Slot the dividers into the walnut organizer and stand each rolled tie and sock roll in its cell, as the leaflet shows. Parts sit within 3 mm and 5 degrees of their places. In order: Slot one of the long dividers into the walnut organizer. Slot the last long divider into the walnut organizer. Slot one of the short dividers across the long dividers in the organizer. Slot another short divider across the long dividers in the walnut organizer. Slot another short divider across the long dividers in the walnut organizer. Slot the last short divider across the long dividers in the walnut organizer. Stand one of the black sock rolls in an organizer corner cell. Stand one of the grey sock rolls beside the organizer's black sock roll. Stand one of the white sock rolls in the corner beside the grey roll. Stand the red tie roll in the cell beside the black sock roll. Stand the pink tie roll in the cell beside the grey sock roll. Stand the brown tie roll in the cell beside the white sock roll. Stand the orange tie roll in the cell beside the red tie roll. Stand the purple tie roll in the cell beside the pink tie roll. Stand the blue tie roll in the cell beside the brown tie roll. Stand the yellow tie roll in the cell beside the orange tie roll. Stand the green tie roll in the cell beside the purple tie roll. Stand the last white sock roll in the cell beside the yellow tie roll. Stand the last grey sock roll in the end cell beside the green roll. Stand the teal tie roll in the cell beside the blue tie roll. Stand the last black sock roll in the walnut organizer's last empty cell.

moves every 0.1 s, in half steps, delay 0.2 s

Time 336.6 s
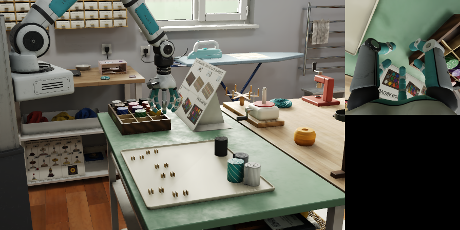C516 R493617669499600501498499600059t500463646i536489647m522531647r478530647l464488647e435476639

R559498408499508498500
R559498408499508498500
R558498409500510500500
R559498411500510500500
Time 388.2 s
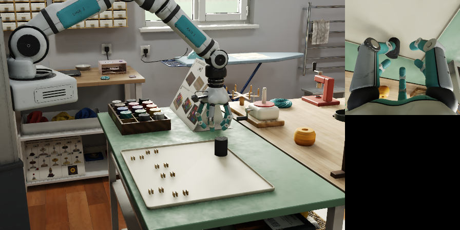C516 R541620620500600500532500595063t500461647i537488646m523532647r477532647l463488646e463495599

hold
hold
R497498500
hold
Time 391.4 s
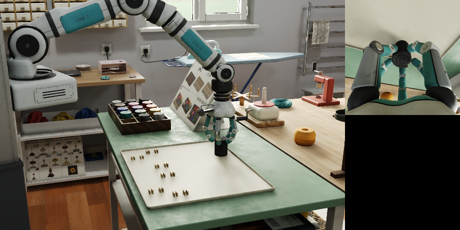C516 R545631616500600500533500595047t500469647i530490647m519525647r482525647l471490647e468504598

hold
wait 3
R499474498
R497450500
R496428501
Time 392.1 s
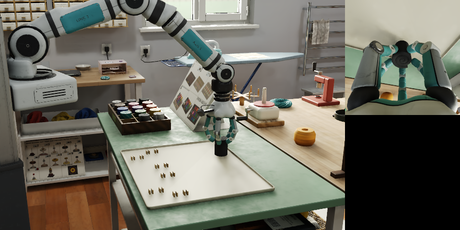C516 R545631616500600500533500595045t500470647i529490646m518525647r482525647l471490646e468504598

R489418508
R465420527500496500500
R438434547500490500500
R421460562500488500500
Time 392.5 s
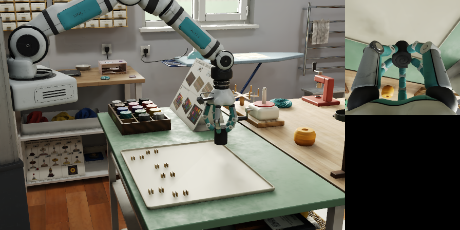C516 R545618617500600500533500595045t500470647i529490646m518525647r482525647l471490646e464495597

R416484568500488503500
R413496570500488503500
R410496570500488500500
R410496570500488500500
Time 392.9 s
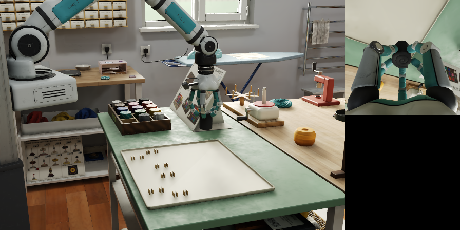C516 R529609629500600500525500597045t500470647i529490646m518525647r482525647l471490646e454483602

R410496570501488502500
R412496569501488502500
R413496568501488502500
R413498568501488502500
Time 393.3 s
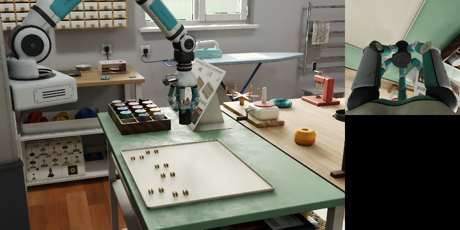C516 R510608645500600500516500599045t500470647i529490646m518525647r482525647l471490646e444476609

R412498569500488500500
R412498569500488500500
R413498568501488502500
R414500565501488502500m489487493l514504493
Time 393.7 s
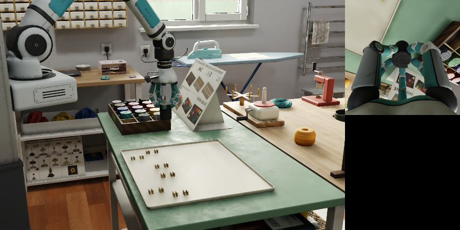C516 R490608660500600499507501600045t500470647i529490646m518525647r482524647l471490646e435472616

R413502568501488502500
R415502566501488502500
R418504564501488502500
R427512555503488500500
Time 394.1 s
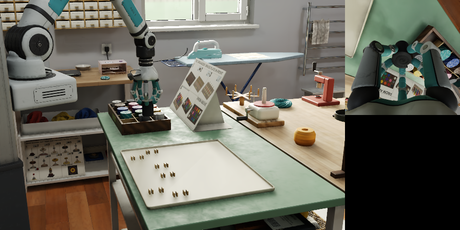C516 R471609675500600499498501600045t500470647i529490646m518525647r482524647l471490646e426470623

R438522544503488500500
R458534530501488502500
R476542518500490500500
R490542507
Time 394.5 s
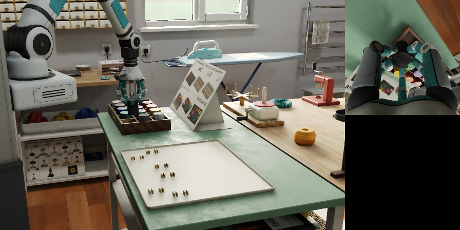C516 R455612687500600500489500599045t500470647i529490646m518525647r482524647l471490646e420472630

R497538500
R500532497
R500524497
R500514497
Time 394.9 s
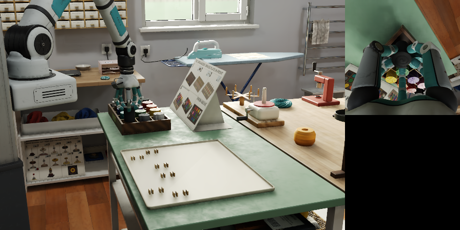C516 R452621690500600499485501599045t500470647i529490646m518525647r482524647l471490646e421478636

hold
hold
hold
hold
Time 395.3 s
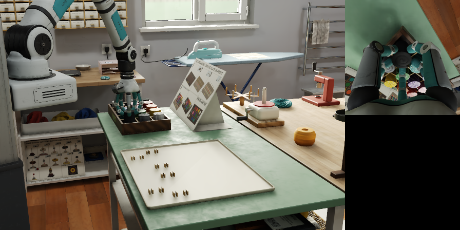C516 R452625690500600500485500599045t500470647i529490646m518525647r482524647l471490646e422480638

hold
R500496497
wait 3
R500500497
R500504497
R498506497
R498508497
R499510498
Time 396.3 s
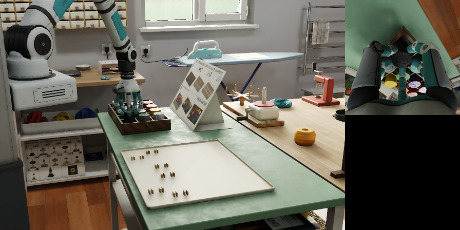C516 R452625690500600500485500599045t500470647i529490646m518525647r482524647l471490646e422480638

R500508497
R500506497
R500506497
R500508497
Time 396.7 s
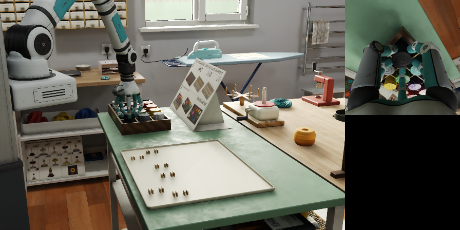C516 R452628690500600500485500599045t500470647i529490646m518525647r482524647l471490646e423482639

R498506497r511488493l514505494
R498506497
R499504498
R500504497
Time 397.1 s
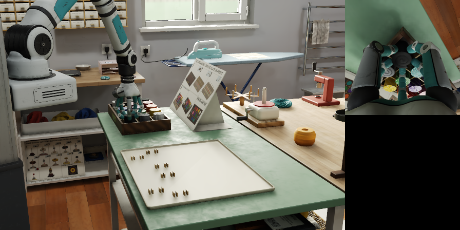C516 R452630690500600500485500599045t500470647i529490646m518525647r482524647l471490646e423483640

R500502497
R499502496
R498502497
R498502497
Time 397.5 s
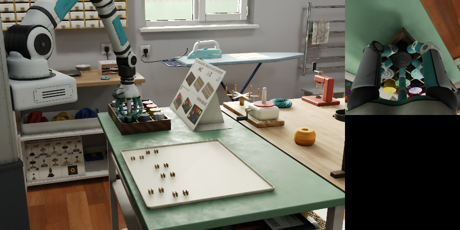C516 R452631690500600500485500599045t500470647i529490646m518525647r482524646l471490646e423484640

R500498497
hold
hold
hold
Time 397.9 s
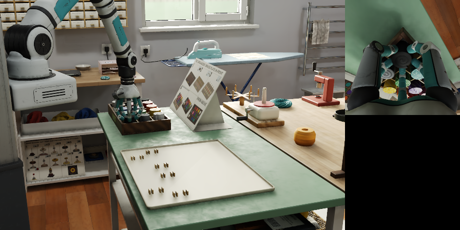C516 R452631690500600500485500599045t500470647i529490646m518525647r482524646l471490646e423484640

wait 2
Rt500507497i491503496m493492496r507493496l508503497
Rt500501500i498501500m499499500r501499500l501500500
Rt500499500i501500500m500501500r500501500l499500500
hold
Rt500499500m500500499r500500499
Ri501500500m501501500r500501500l499500500
R499498498t500496500i504499500m502503500r498503500l497499500
Rm502503500r498503500l496499500
Ri502499500l498499500
Rl499500500
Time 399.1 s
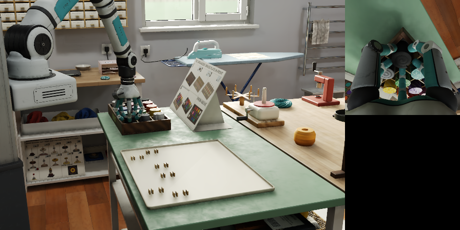C516 R452631690500600500485500599053t500466647i532489647m520528647r480528647l468489646e423484640

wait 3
Ri501500500
hold
hold
R499484496
R499470496
R500456497
R499448498t500499500i501500500m501501500r499501500l498500500
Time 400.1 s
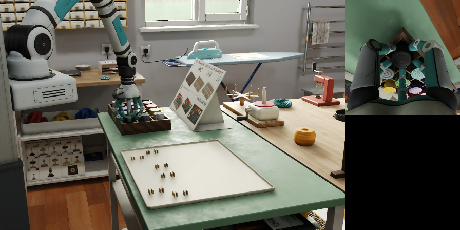C516 R452630690500600500485500599057t500464647i534489647m521529647r479529647l466489646e423483640

R497440500t500495500i504499500m503504500r497504500l495498500
R494438499t500492500i508498500m505506500r496507500l492497500
R491438501t500490500i510497500m506508500r494508500l490497500
R489440505t500489500i511496500m506509500r494509500l489497500
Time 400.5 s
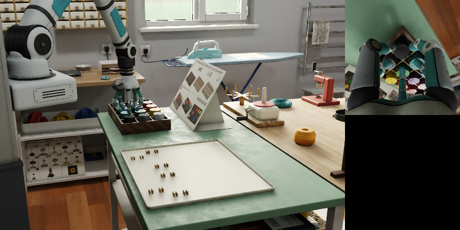C516 R452620690501600500485500599060t500462647i536488647m522531647r478530647l464489646e420477635

R486440508t500489500i511496500m506509500r493509500l489497500
R485440506t500489500i511496500m507510500r493510500l489496500
R485440506t500489500i511496500m507510500r493510500l489496500
R485440506t500489500i511496500m507510500r493510500l489496500
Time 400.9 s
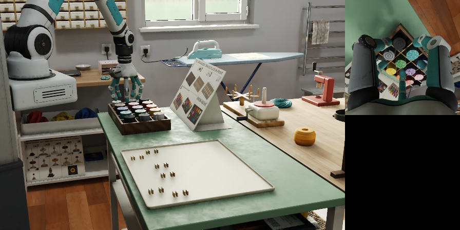C516 R450607691501600500485500599085t500449647i548484647m529540647r471540647l452485646e416470630

R483438507t500489500i511497500m507509500r493509500l489496500
R483440507t500489500i511497500m507509500r493509500l489496500
R485446506t500489500i511497500m507509500r493509500l489497500
R486454505t500489500i511496500m507509500r493509500l489497500
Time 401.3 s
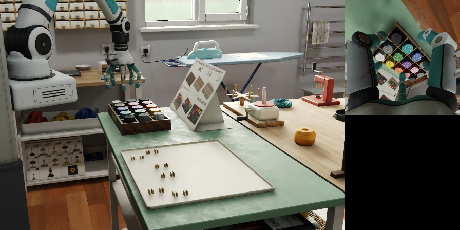C516 R446594693501600500485500599114t500435647i561480647m538552647r462552647l439480647e411464624

R488460504t500489500i511496500m507509500r493509500l489497500
R488466504t500490499i511496499m506509499r494509499l489496499
R490470503t500492500i510497499m506509499r494509499l489496499
R491476501t500494500l493498500
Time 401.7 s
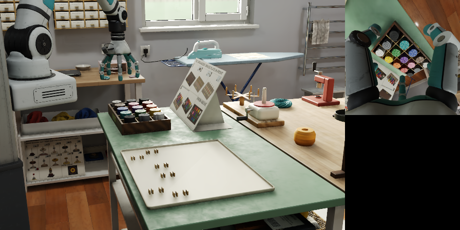C516 R443584695501600500485500599143t500420647i575476647m547564647r453564647l425476647e407461620

R496484501t500496500
hold
hold
hold
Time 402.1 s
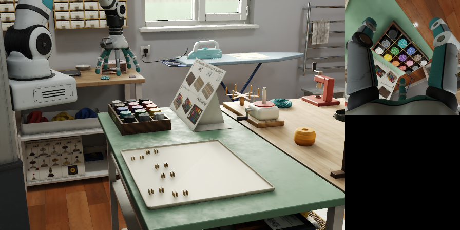C516 R441579696500600500485500599158t500411647i585472646m553573646r447573646l414472646e406460618

hold
hold
hold
hold
